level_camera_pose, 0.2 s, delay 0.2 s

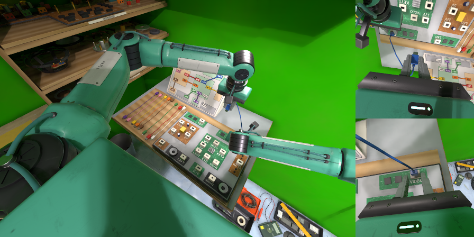R 312 624 375, 39 77 50, 79 0 -62, 30. L 222 439 439, 11 99 13, -79 0 62, 17. Base. Head 32 50. Camera 705, 0 77 64, 100 0 0
R578656344539577550579500438030 L556610360511599513421500562017 B500500500 E500500

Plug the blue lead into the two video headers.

R577641339540577550579500438033 L555612358513598517421500562000
